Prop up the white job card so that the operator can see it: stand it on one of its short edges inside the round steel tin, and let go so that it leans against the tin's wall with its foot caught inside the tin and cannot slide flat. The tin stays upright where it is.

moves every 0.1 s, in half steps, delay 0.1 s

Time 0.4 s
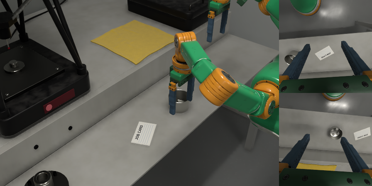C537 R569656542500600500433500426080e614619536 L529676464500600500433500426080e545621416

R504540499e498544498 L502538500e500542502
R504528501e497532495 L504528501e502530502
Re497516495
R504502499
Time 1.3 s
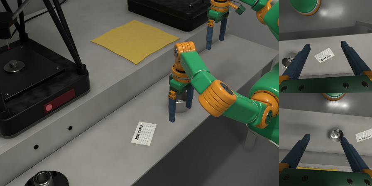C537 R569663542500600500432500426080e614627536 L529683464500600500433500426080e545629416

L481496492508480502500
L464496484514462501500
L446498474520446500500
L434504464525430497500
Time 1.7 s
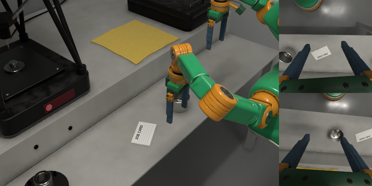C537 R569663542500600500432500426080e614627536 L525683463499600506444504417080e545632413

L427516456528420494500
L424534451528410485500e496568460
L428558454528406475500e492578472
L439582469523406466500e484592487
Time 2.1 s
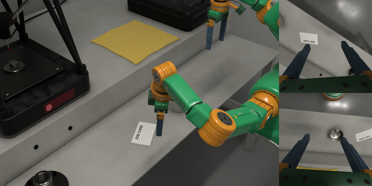C537 R569663542500600500433500426080e614627536 L510686454498597526497526403080e544645403

L455602492516412461500e476600507
L470616518508420455500e467606532
L484622546500430451500e464592554
L498614577489442455500e459570577
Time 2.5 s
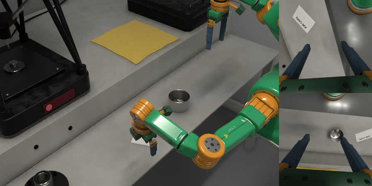C537 R569663542500600500433500426080e614627536 L499706451505591540562528427080e540666404

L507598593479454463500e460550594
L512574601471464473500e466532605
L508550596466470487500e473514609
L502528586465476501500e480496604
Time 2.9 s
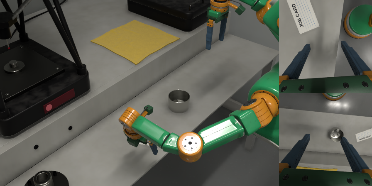C537 R569663542500600500432500426080e614627536 L500727469520592532587498451080e531677423

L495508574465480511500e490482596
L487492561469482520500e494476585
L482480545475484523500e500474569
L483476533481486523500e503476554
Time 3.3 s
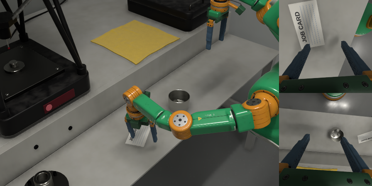C537 R569663542500600500432500426080e614627536 L498731484513599510594491467080e529675443

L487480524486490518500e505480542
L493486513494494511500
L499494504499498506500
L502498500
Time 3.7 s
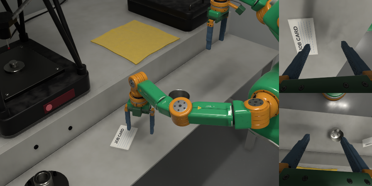C537 R569663542500600500432500426080e614627536 L495727490501600500597499475080e529670452

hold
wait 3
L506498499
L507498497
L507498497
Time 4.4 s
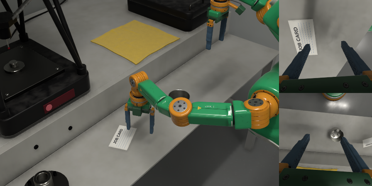C537 R569663542500600500432500426080e614627536 L495726490500600500597500475080e529671451

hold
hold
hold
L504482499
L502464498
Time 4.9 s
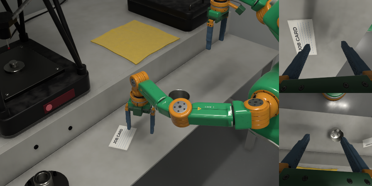C537 R569663542500600500432500426080e614627536 L495726490500600500597500475080e529671451

L502444498
L504434499
L504444499
L504464499
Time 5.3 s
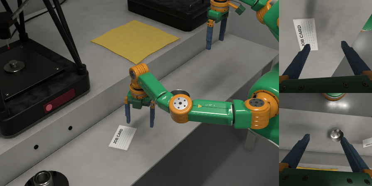C537 R569663542500600500433500426080e614627536 L495716489500600501597500475080e528666451

L504484499
L504494501
hold
hold
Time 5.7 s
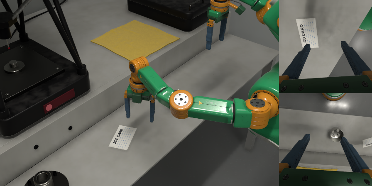C537 R569663542500600500432500426080e614627536 L495711490500600500597500475080e529663452

L493506503501500506460
L480514506503500513460
L461526512506500522460
L445536517508502528460
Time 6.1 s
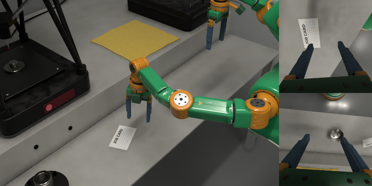C537 R569663542500600500433500426080e614627536 L493713490496600501597504475052e529664452

L436544521509502533466
L434546521511502533500
L439546520511502535500
L443546519511502535500
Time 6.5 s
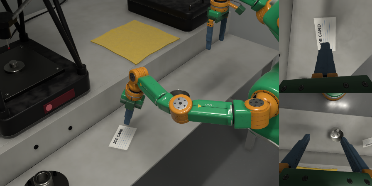C537 R569663542500600500433500426080e614627536 L480722494476597507593525475000e529669452

L449546518511502535500
L454548517511502535500
L465542513509502533500
L478536508509502526500
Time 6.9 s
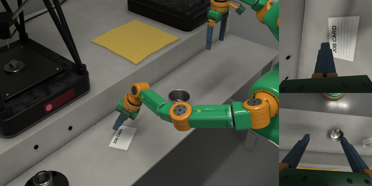C537 R569663542500600500433500426080e614627536 L468732498454588513584548476000e530676451

L489524504508502520500
L495514503505502513500e502508492
hold
hold
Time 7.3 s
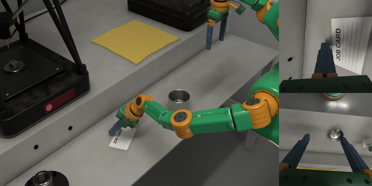C537 R569663542500600500432500426080e614627536 L464738499442579517576561477000e531681449

hold
L504500499
L504502499
L504504499
hold
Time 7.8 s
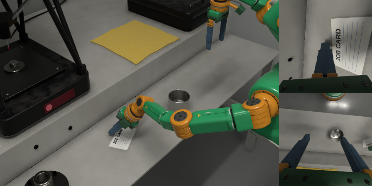C537 R569663542500600500432500426080e614627535 L464738499441579518576561477000e531681449

L504502499
L504502499
hold
L502502500
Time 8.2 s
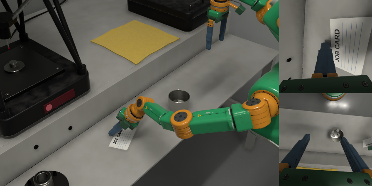C537 R569663542500600500432500426080e614627535 L464739499441579517576561477000e531681449

hold
L502504500
L502500500
hold
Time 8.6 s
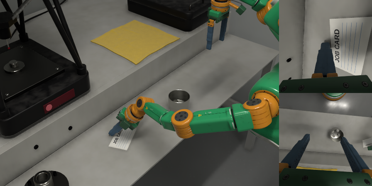C537 R570663542500600500433500426080e614627535 L464739499441579517575562477000e531681450

hold
hold
hold
hold
L509500498500500498500
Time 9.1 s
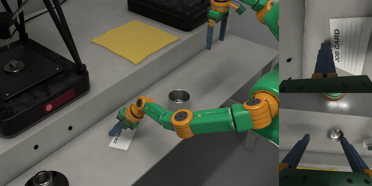C537 R569663542500600500432500426080e614627535 L464739499441579517576561477000e531681450

L515502495499502496500
L526502491498502489500
L539502488495500485500
L548502484494500480500
